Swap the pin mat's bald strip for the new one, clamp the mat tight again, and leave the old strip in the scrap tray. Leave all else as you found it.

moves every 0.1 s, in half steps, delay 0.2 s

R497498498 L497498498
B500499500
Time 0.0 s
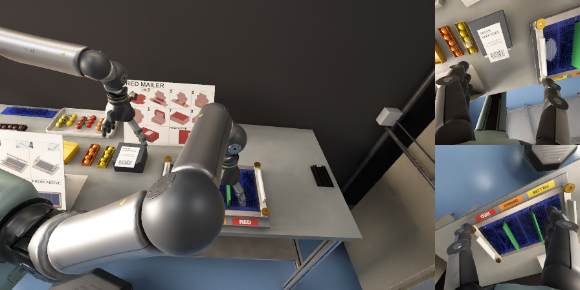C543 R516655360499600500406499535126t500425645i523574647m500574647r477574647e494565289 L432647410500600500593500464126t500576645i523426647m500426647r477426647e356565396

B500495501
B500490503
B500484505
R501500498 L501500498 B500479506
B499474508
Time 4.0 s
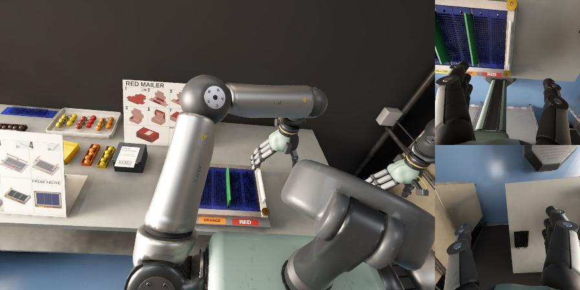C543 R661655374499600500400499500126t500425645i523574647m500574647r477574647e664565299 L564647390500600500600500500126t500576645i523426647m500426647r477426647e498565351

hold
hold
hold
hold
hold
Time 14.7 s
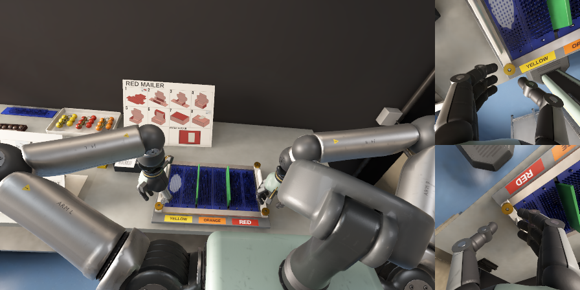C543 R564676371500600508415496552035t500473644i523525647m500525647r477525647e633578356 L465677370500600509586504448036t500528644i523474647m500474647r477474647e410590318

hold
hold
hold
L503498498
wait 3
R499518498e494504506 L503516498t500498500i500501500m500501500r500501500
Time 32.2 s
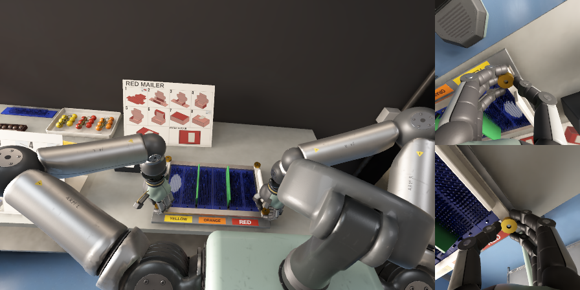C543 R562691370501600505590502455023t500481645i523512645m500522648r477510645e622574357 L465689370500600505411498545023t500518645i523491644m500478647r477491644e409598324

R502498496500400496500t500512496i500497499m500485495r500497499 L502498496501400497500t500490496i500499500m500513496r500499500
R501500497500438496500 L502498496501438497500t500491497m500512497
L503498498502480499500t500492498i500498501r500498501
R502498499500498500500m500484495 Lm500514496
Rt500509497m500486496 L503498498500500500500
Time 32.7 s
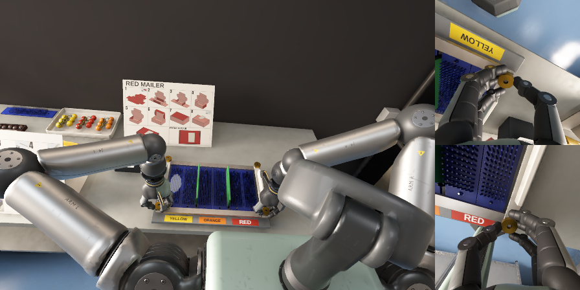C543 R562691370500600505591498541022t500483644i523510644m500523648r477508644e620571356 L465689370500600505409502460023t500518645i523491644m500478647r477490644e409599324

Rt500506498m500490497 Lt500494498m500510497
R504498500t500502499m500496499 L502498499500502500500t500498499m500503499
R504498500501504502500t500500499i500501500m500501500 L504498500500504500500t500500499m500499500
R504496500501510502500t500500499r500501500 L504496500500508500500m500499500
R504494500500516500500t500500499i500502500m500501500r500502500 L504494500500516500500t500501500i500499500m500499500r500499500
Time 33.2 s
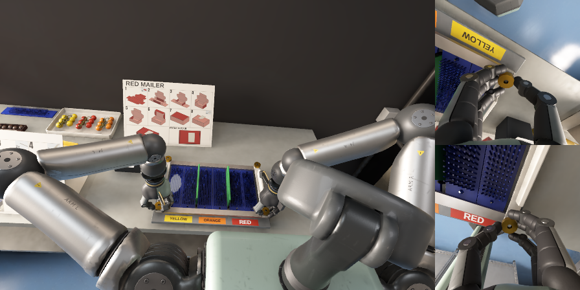C543 R562691370500600505591498542023t500482644i523510644m500523648r477507644e621571355 L465689370500600505409502459024t500519645i523489645m500478648r477489645e409599324

R504492500501534502500i500502500m500501500e502498496 L504492500501534502500i500498500m500498500r500498500e507488503
R506492499500556504500t500499500i500504500m500504500r500504500e507500496 L506490499500556504500t500502500i500496500m500496500r500496500e507486503
R506494499500580504500t500495500i500510501m500505499r500510501e509508504 L506492499500582504500t500505499i500490500m500494499r500490500e505492504
R504498500501598506500t500494500i500510502m500503499r500513502 L504496500500598504500t500505499i500490501m500497499r500490501e504496502
R502500499501604506500t500494500i500509502m500499499r500511502 L502498499500604504500t500504499i500491501m500500499r500492501
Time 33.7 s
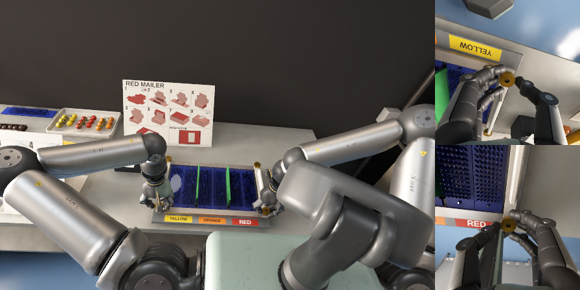C543 R562689370500600505599499515029t500479644i523512644m500525648r477509644e622571355 L466688370500600505401501485030t500523646i523488645m500475648r477487645e409598325

R501500497501608506500t500497500m500497499r500507501e505512509 L501500497499608505500t500501500i500495501m500503500r500495501e501496502
R500498496501606506500t500500501r500504501 L500498496499606505500i500497501m500503500
R501500495501606506500m500498500 L501498497500606504500t500499500
R502500496500608507500t500501500i500501500e507514508 L502498496500608504500e503494501
R502498499500606507500t500501500i500501500r500501500 L501498497499606505500m500501500
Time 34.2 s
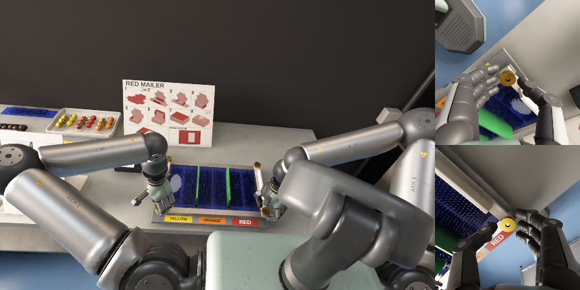C543 R563689370500600505568504427035t500473645i523523646m500526647r477523646e625574357 L466688370500600505432496573035t500527645i523477646m500474647r477477646e410597325

R502498499501606506500 L501498497500606504500
R501500497501604506500e504514507 L502498499500604504500e503496501
R501500497501606506500 L501498497500608504500
R501500497501608506500 L501498497500608504500
R502498499501608506500e504512507 L501498497500608504500e504492502
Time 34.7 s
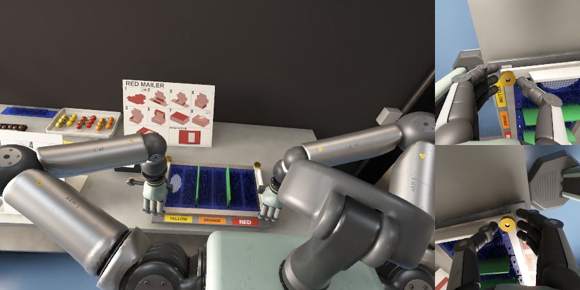C543 R563689370500600505483505402033t500474645i523524646m500525647r477524646e627578359 L466688370500600505517495598034t500527645i523476647m500475647r477476646e410596324

R502498499500608507500 L502498499499608505500
R502498499500608507500e508512505 L502498499500608504500
R502500499501606506500 L502500499500606504500
R501500497501606506500 L501498497500606504500e504494502
R502502499501602506500 L501500497500600504500
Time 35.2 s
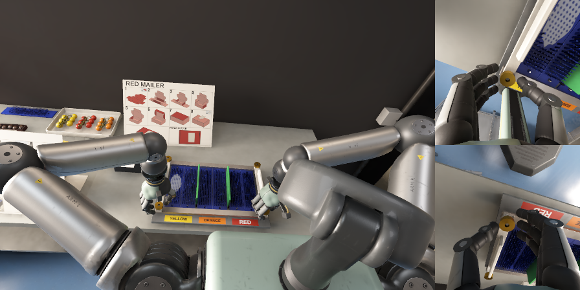C543 R562689370500600505404501473033t500474645i523524646m500525647r477524646e628582360 L466688370500600505596498526034t500527645i523476647m500476647r477476646e410595324

R502506499500576504500 L502504499500576504500
R502508499499548503500e498508504 L502508499499548503500
R502504499501522502500 L502504499501522502500
hold
hold
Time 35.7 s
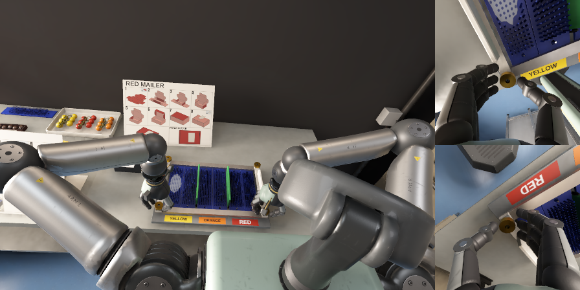C543 R562691370500600505413498550033t500474645i523524646m500525647r477524646e629585362 L466689370500600505587502450034t500527645i523476647m500476647r477476646e410595324

L503498498500500500500
Rt500502500i500499500m500498500r500499500 Lt500498500i500502500m500502500r500501500
R503500498500496500500t500505500i500495500m500495500r500495500 L502498499500496500500t500495500i500505500m500505500r500505500
R502500496500492500500t500505500m500495500 L502498496500492500500m500505500
R502498496500492500500t500505500i500495500m500495500r500495500 L504498495500490500500t500495500i500505500m500505500
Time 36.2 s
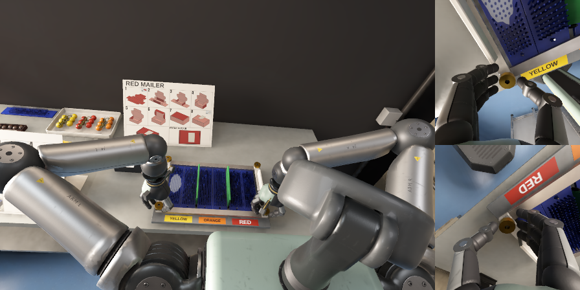C543 R562691370500600505415497552033t500474645i523524646m500525647r477524646e629585362 L466689370500600505585503448033t500527645i523476647m500476647r477476646e410595325

R505498497500490500500t500501500i500495500m500499500r500495500 L504498495500490500500t500495500i500505500m500501500r500505500
R505498497499484498500t500507497i500497499m500495498r500497499 L505498497500486500500t500498500
R505498497501476497500t500521490i500491496m500487495r500491496 L505498497499478498500t500487495i500506498m500510497r500506498e501494502
R503500498501456497500t500533482i500485493m500480492r500485493 L503498498501456497500t500475488i500512495m500519494r500512495
R502498499499436498500t500532482i500485494m500477492r500485494 L502498499501434497500t500469483i500515493m500522492r500514494
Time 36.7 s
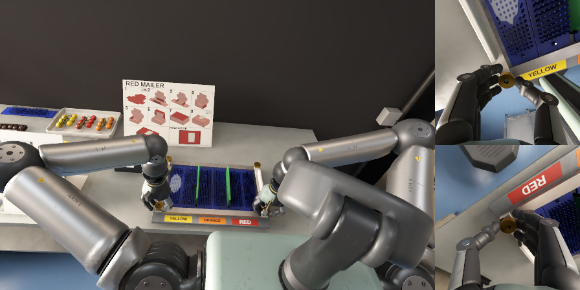C543 R563691370500600505410498543026t500479645i523517646m500522647r477517646e630585362 L466689370500600505590503456026t500521645i523483647m500477648r477483646e411595325

R499496498498416497500t500531483i500489496m500474490r500489496e495488496 L502498499501414497500t500474486i500510496m500521492r500509496e503500505
R496496500499400494500t500527485i500495499m500471490r500495499 L500496500500400496500t500477489m500524492r500505499
R495496499500392493500t500523488i500499501m500472491r500500501 L496496500500394496500t500482491i500500501m500522493r500500501
R493496497499390494500t500519491i500503502m500476493r500503502e488486496 L495498499501392495500t500486494i500497502m500521494r500498502e501502502
R493498497499392494500t500516493i500505503m500479494r500505503 L495498496501394495500t500488495i500496502m500519495r500496502
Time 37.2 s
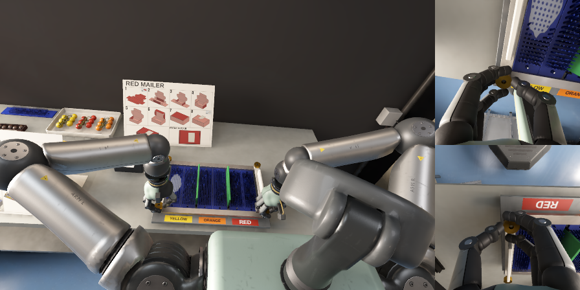C543 R564691370500600505401500489021t500487642i523501640m500525647r477501640e629583361 L467690370500600505599500512022t500514643i523497641m500475648r477496641e411595326

R494498494500390493500t500513495i500506503m500481495r500506503 L497498495500390496500t500490496i500495502m500517496r500495502
R496498493500392493500t500510496i500506503m500483496r500506503e484484496 L497498495500392496500t500492497i500495502m500516496r500495502e499504503
R497498495499394494500t500509497i500506502m500485497r500505502e483482494 L498498497500394496500t500493498i500496502m500514497r500496502
R499498494499392494500t500507497i500505501m500487497r500505501 L500498496501392497500t500493497i500497501m500513497r500497501
R500498496499392494500t500506497i500504501m500488497r500504501 L500498496501392497500t500493497i500498501r500497501
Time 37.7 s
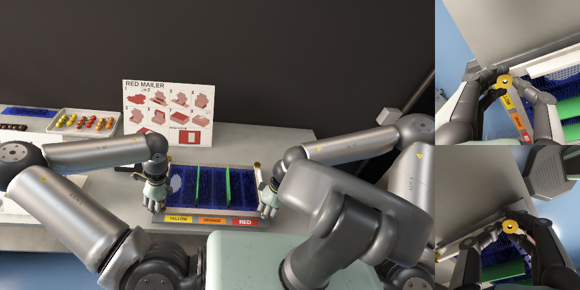C543 R563691371500600505468504405022t500484644i523506643m500524647r477507643e627579359 L466689371500600504532496595023t500517644i523493643m500476648r477492644e410596326

R500500496500392496500t500506498i500503501m500489497r500504501e485486495 L500500496501394495500t500493497i500498501m500511497e498504497
R500500496500392496500t500508497m500487497r500502501 L500500496501394495500
R500498496500392496500t500512495i500499499m500485495r500499499 L500498496501392497500t500491497i500499500m500512497
R501500497500394496500t500514495i500498499r500497499e487488494 L501498497501394497500t500489496i500500499r500501499
R501500497500392496500i500497499m500485495 L501498497501392497500i500501499m500513496
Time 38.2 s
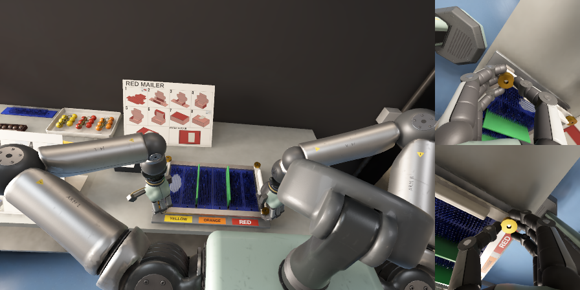C543 R562691370500600504565503424023t500482645i523512645m500522647r477513645e624575358 L465689371500600504435497576023t500519645i523489645m500478648r477488645e409597325

R502498496500392496500t500515494m500484495r500497499 L501498495500392496500t500488495i500502499r500502499e504500502
R502498496500392496500m500483495 L502500496500390496500t500487496m500515496
R502498496500400496500t500513495r500499500e489486493 L502498496501400497500t500487495i500502500r500502500
R503498498501436497500t500512496m500483495r500500501 L502498496502436499500
Rt500510496i500501500m500484495r500501501 L503500498500478500500m500516495
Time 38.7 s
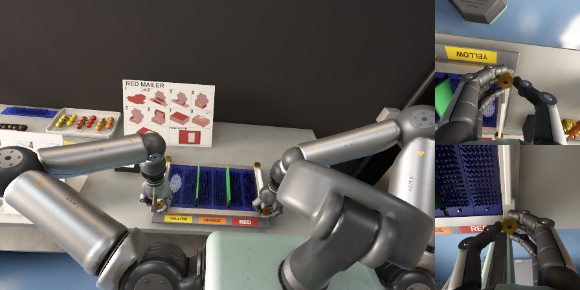C543 R562691370500600504600500504022t500483644i523509644m500523647r477509644e621572356 L465689370500600504400500496023t500518644i523490644m500478648r477490644e409598325

R503498501500496500500t500509497i500501501m500486496r500502501 Lt500492497i500499500m500513496r500498500
R503500501500500500500t500508497i500502501m500487496 Lt500495499i500497501m500512497r500497501
Rt500506498m500490497 Lt500496499i500498501m500509498r500498501
R504498500t500502500i500500499m500497500r500499500 L504498500500502500500t500498499i500500501m500503499r500501500
R504496500500504500500t500500499i500499499m500501500r500499500 L504498500500504500500t500499499i500502499m500499500
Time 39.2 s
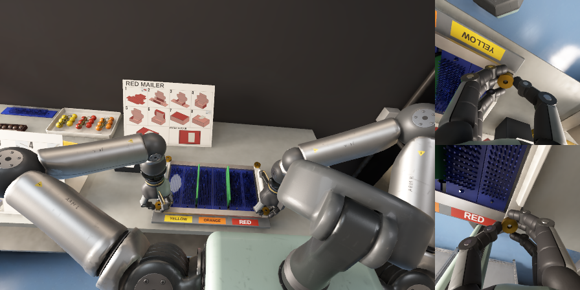C543 R562691370500600504591498542023t500483644i523510645m500523648r477510645e620570355 L465689370500600504409502458023t500518644i523491644m500477648r477490644e409599325

R504496500501510502500t500500499i500500499r500500499 L504496500500508500500t500500499i500501499r500501499
R505494501501518502500t500500499i500501500m500501500r500501500 L504494500501516502500i500500499m500499500
R505492501501536502500i500502500m500501500r500502500 L507492500501536502500t500500499i500498500m500498500r500498500
R504492500501556502500t500499500i500504501m500504500r500504501 L507490500501558502500t500501499i500496500m500496499r500496500e503490501
R505496497500580504500t500495499i500510501m500506499r500510501e507506503 L504492500499580503500t500505499i500490501m500495499r500490501e504490500
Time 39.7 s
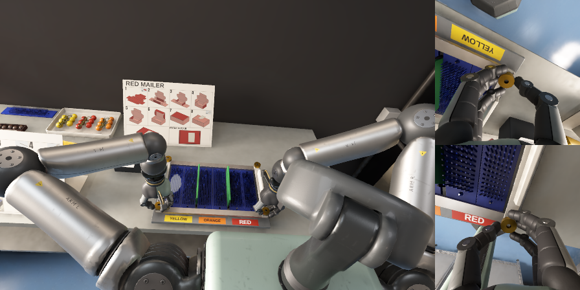C543 R562690370500600504593499537026t500480645i523510644m500524648r477510644e621570355 L465689370500600504407501463026t500520645i523491644m500476648r477490644e409599325

R503498498500600504500t500495500i500510502m500503499r500511502 L504496500499598503500t500505500i500488502m500498499r500489502e504492502
R503500498500608504500t500495500i500509502m500499499r500509501 L503498498499608503500t500505500i500490502m500501500r500490502
R501500497501608506500t500498500i500506501m500497499r500506501 L501498497500608504500t500502500i500494501m500503499
R501500497501608506500i500504501m500496500e508516509 L500498496500608504500t500500501i500497501m500503500e503496501
R500498496500608504500 L501498495500608504500t500499500r500498500
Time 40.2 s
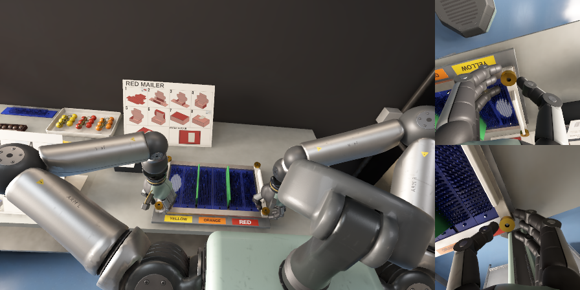C543 R563689370500600504595501469036t500475645i523519645m500528647r477520646e624572356 L466688370500600504405499531036t500526644i523481646m500472647r477481646e410597325

R502498496500606504500 L502498496499606503500i500498500m500501500
R501500497501608506500e507514508 L501498497499608503500t500499500i500499500e504494500
R502500499500606504500 L501498497500606504500
R501498497500606504500 L501498497500608504500
R501498497500606504500e504514507 L502498499499606503500e504494502
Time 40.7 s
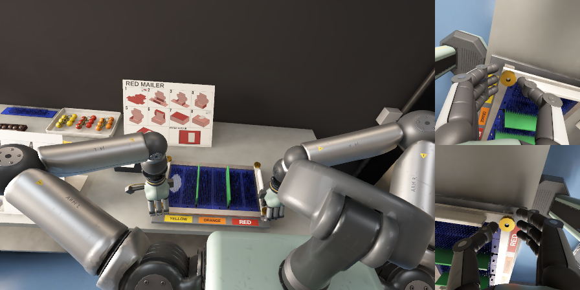C543 R563689370500600504523504403033t500474645i523524647m500524647r477524646e626576358 L466688370500600504477496597034t500527645i523476647m500475647r477476646e410596325

R502500499500608504500 L502498499499606503500
R502498499503606505500 L501498497500606504500
R502498499503606505500e503512505 L501498497500606504500e504494502
R501500497500608504500 L502498499500608504500
R501500497500606504500e504512507 L502498499499608503500
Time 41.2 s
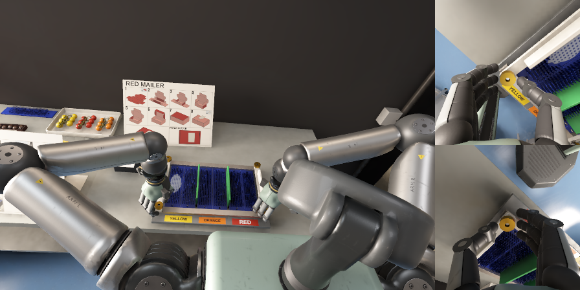C543 R562689370500600504429503429033t500474645i523524647m500524647r477524646e628580360 L466688370500600504570497571033t500526645i523476647m500476647r477476646e410595325

R502500499501606506500 L501500497499606503500
R502502499501602506500e506514506 L500500500499602503500e503494501
R502504499500576504500 L502504499499576503500
R502508499501548502500 L502506499501546502500
R502506499501524502500 L501504497501524502500
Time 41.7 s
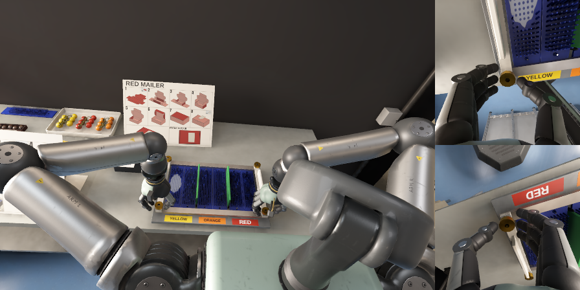C543 R562689370500600504403499523033t500474645i523524647m500524647r477524646e629584361 L466688370500600504597501477033t500526645i523476647m500476647r477476646e411594324

hold
L502498496500500500500
L503498498
hold
hold
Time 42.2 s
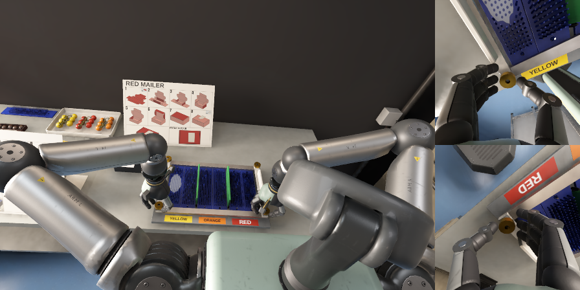C543 R562691370500600504415498553033t500474645i523524647m500524647r477524646e629585362 L466689370500600504585502447033t500526645i523476647m500476647r477476646e411594325

R503498498500496500500t500503500i500497500m500496499r500497500 L503498498500496500500t500497500i500503500m500504500r500503500
R504498495500492500500t500504500i500495500m500494499r500495500 L502498496500492500500t500495500i500505500m500505500r500504500
R504500495500490500500t500504500m500494500 L502498496500490500500m500505500r500504500
R503500498500490500500t500504500i500495500m500500501r500495500 L505498497500490500500t500495500i500505500m500505500r500504500
R505498497499486498500t500504500i500495500m500501500r500496500 L505498497500486500500t500501500i500505500m500500499r500504500
R505498497499476498500t500499500i500500499m500498499r500501500 L505498497502476499500t500501500r500504500
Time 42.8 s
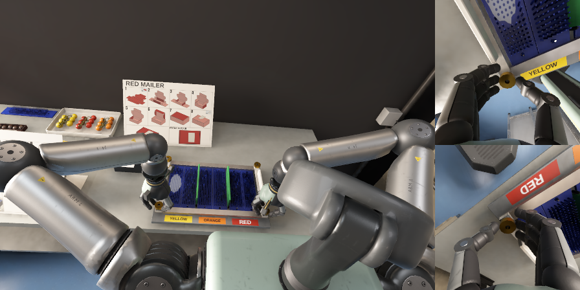C543 R563691370500600504413498549028t500476645i523521647m500521647r477521646e630585362 L466689370500600504587502451027t500523645i523479647m500478647r477478646e411595325

R503500498501456497500t500513495i500494498m500490497r500494498e496492498 L505498497501456497500t500487495i500506498m500510497r500505498e501498502
R503500498501434497500t500526488i500488495m500482494r500487495 L503498498501434497500t500472487i500512495m500518494r500512495
R503498498498414497500t500535480i500482493m500476491r500481492 L502498499501414497500t500464479i500517492m500525491r500517493
R502498499498400497500t500531482r500486494e493488497 L502498499499400498500t500469482i500513494r500513495e503500505
R497498499500394496500t500528484m500471490r500492497 L497498499499394498500t500472484i500507497m500527490
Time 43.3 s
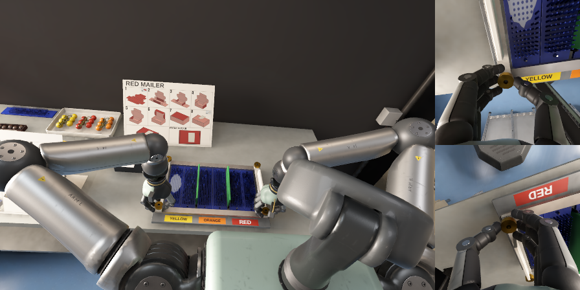C543 R563691370500600504401500516022t500482643i523513645m500522647r477513645e629584361 L467689370500600504599500484023t500517643i523488645m500477647r477487644e411595325

R493496497500392496500t500522489i500499501m500474492r500499501 L495496499501392497500t500477488i500500501m500526492r500500501
R492496495499390494500t500518491i500503502m500475493r500503502e486484497 L495496496502390496500t500481491i500497502m500524493r500497502e497504499
R494496494499394494500t500515493i500505503m500477494r500505503e481480495 L496498493501394497500t500484493i500495503m500522494r500495503
R496496493501392495500t500512495i500505503m500480495r500506503e484484496 L496498493500392496500t500487494i500495502m500520494r500495502
R497498495500390496500t500510496i500506503m500482496r500506503e486486497 L498498492500390496500t500488495i500495502m500518495r500495502
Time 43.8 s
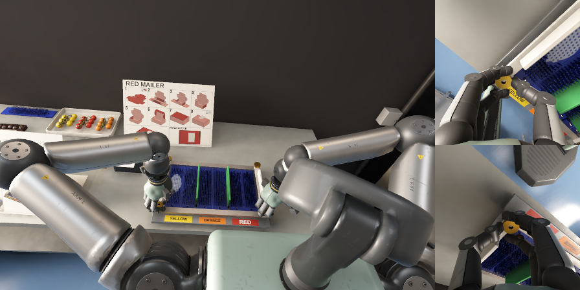C543 R563691371500600503433502426022t500486643i523501641m500525647r477500640e628581360 L467689371499600504567498574022t500514643i523499640m500475647r477498641e411595326

R499498494500392496500t500509497i500505502m500484496r500505502 L499498494501392497500t500490496i500495502m500516496r500495502
R499498494500392496500t500508497i500505501m500485496r500504501 L499498494501394497500m500517496
R500500496500392496500t500507497i500504501m500487496r500504501e485486495 L501498495501392497500m500516496e498504501
R500500496501394497500t500506498i500503501m500488497 L501500495501392497500
R500498496501392497500m500487497 L501500495501392497500t500489496i500499501m500515496r500499500
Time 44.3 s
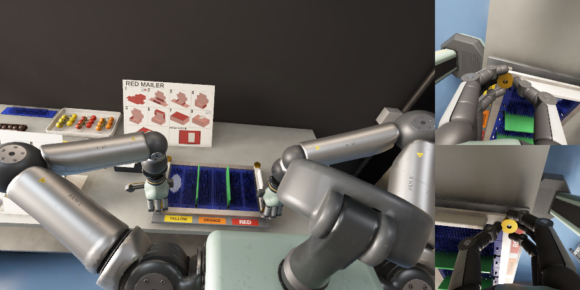C543 R562690371500600503519503402023t500482644i523508644m500523648r477508644e625577358 L466689371500600503481497598023t500517644i523493643m500477647r477491644e410597326

R501498497500394496500t500509496i500500501m500486496r500500501e487486494 L501498495499394498500m500514496e501502502
R501500497500394496500t500511496i500499500m500485496r500499500 L501500495499394498500r500499500
R502500496498392497500i500498500r500498500e487484494 L502500496501392497500i500499500e501500502
R502498496498394497500 L502498496501394497500
R502498496501400497500t500509497r500499500 L502498496501400497500
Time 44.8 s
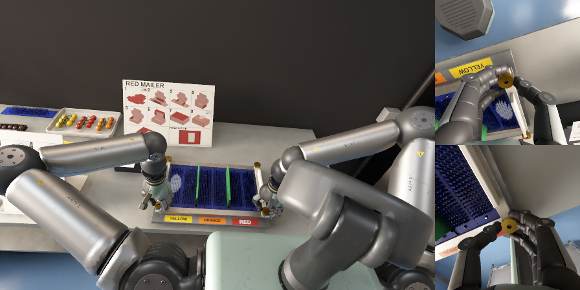C543 R562690370500600503594501465023t500482644i523511645m500522648r477511645e622573356 L465689370500600503406499535023t500518644i523491645m500478647r477490644e410598325

R503498498500436500500t500508497i500501500m500486496r500501500 L503500498500436500500
R502498499500478500500t500506498m500487496 L503500498500478500500
Rt500505498i500502500r500502500
L502500499500500500500
Rt500507498m500486496
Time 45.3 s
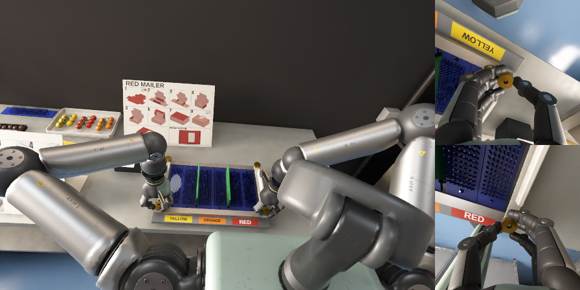C543 R562690370500600503591499542023t500482644i523510645m500522648r477510645e620570355 L465689370500600503409501458023t500518644i523490644m500478647r477489644e409599325

Rt500506498i500499500m500489497 Lt500491497i500501500m500511497
R502498499t500502499i500499500m500496499 L504498500500504500500t500497499i500501500m500504499
R503498501500504500500t500499500i500500501m500501500 L504498500500506500500t500501500i500499500m500499500
R504496500500508500500i500501500 L504496500501508502500r500499500
R504494500501516502500t500499500i500502500m500501500r500501500 L505494501501516502500i500498500m500499500r500498500
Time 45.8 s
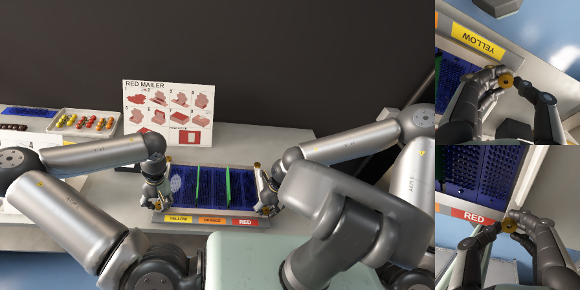C543 R562690370500600503591499541024t500481644i523510645m500523648r477511645e620570355 L465689370500600502409501459024t500519645i523490644m500477648r477489644e409599325

R506492499501536502500m500501500r500502500e505498497 L507492500500536500500t500501500i500498500m500499500e505490501
R506492499501558502500t500497500i500504500m500503500r500504500e506500499 L506492499500558500500t500502499i500496500m500497500r500496500e504490500
R503496498501580502500t500494500i500509501m500505500r500509501e508508505 L504492500501580502500t500504499i500491501m500495499r500492501e503494501
R503500498500598504500t500494499i500510501m500502499r500510501 L504496500501600502500t500504499i500490501m500498499r500491501e504494502
R503500498500604504500t500495499i500509501m500499498r500509501 L502498499499606503500t500504500i500491502m500500499r500492502
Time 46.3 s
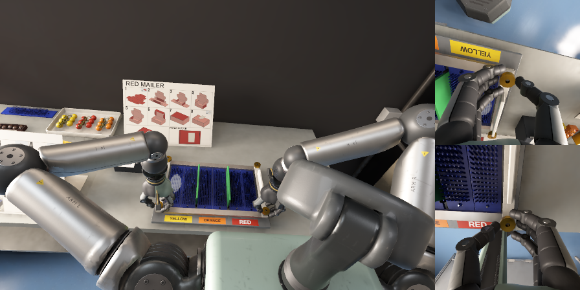C543 R563689370500600503600500506030t500477645i523513645m500525648r477513645e622570354 L466688370500600503400500493031t500523645i523487644m500475648r477486644e410598326

R502500496500604504500t500499500e507514508 L501498497499604503500m500502500
R501500497502604503500m500498499 L501498497499604503500t500501500i500497501m500502500r500497501
R500498496502606503500r500501501 L502498496501606502500t500499500m500502500e503494501
R501498497500606504500 L502498496501606502500i500499500
R502498499500608504500t500501500e505514509 L501498497499608503500r500499500
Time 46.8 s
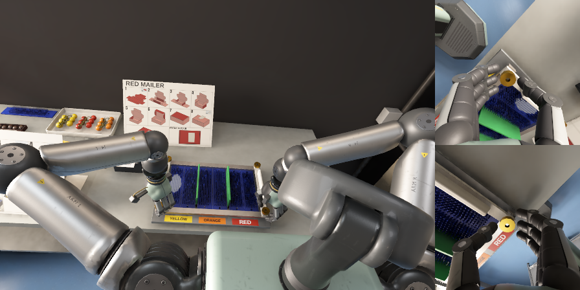C543 R563689370500600503567502426034t500473645i523523646m500525646r477523646e625574356 L466688370500600503433498574035t500527645i523477647m500474647r477477646e410597326

R502500499500608504500 L501498497499608503500
R501500497500608504500 L501498497499608503500e503494501
R501498497500606504500 L501498497499606503500
R501498497499606503500e501512506 L502498499501608502500e504492502
R502500499501606502500 L502498499501606502500
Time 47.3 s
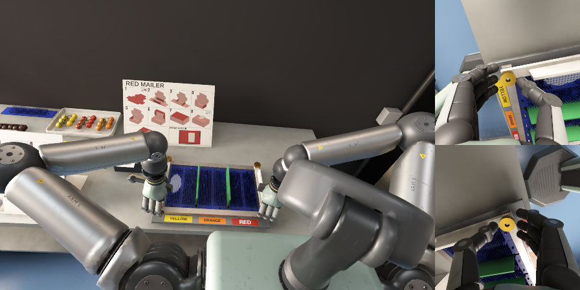C543 R562689370500600503473503404033t500474645i523524646m500525646r477524647e627578358 L466688370500600503527498596033t500526645i523476647m500475647r477476646e410596325

R502500499502606503500 L501498497499606503500
R501500497500606504500e506514506 L501498497499606503500e504494502
R502498499500606504500 L502498499499606503500
R502500499502606503500 L502498499501606502500
R502502499502600503500e504514507 L501502497501600502500e503496501
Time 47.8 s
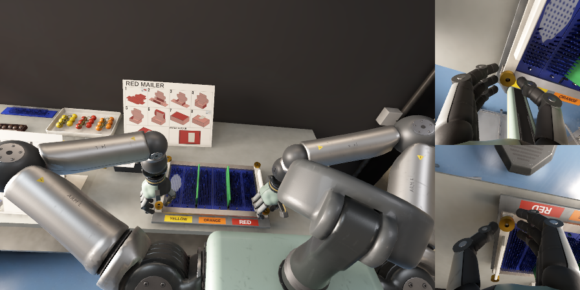C543 R562689370500600503401501484033t500474645i523524646m500525646r477524647e628582360 L466688370500600503599500516033t500526645i523476647m500475647r477476646e411595325

R501504497500576504500 L501504497499576503500
R502508496501548502500 L502506499499548503500
R503506498500522500500 L502504499500524500500
hold
hold
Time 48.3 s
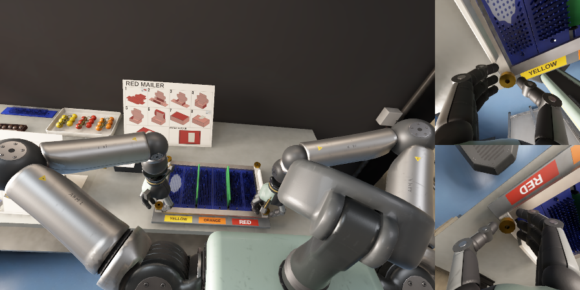C543 R562690370500600503413498550033t500474645i523524646m500525646r477524647e629585362 L466689370499600503587502451033t500526645i523476647m500475647r477476646e411594325

R501498497500500500500
hold
Rt500501500i500499500m500499500r500498500 Lt500499500i500502500m500502500r500501500
R503500498500496500500t500504500i500496500m500495500r500494500 L503498498500496500500t500496500i500505500m500505500r500504500
R505500497500492500500 L503498498500492500500m500505500
R504498495500492500500t500504500i500496500m500495500r500494500 L505498497500490500500t500496500i500505500m500505500r500504500
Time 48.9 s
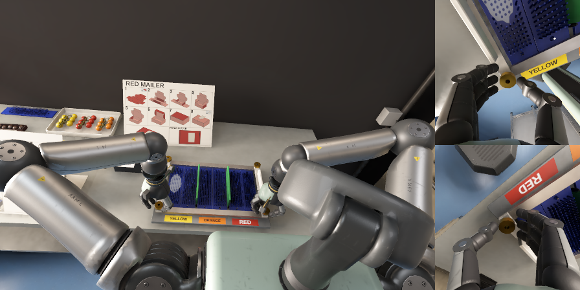C543 R562690370500600503415499552033t500474645i523524646m500524646r477524647e629585362 L466689370500600503585501448033t500526645i523476647m500476647r477476646e411594325

R504498495500490500500t500504500i500496500m500500501 L505498497500490500500t500496500i500505500m500501500r500504500
R505498497500484500500t500504500i500496500m500500499 L505498497500486500500t500496500r500504500
R505500497500476500500t500505500m500500499e498494497 L505498497500476500500t500498500r500504500
R503500498500458500500t500512495i500495498m500490497r500493497 L503498498502456499500t500488496i500506498m500510497r500506498
R502498499501436497500t500524488i500488495m500482494r500486494 L503498498502436499500t500475488i500513495m500519494r500512495
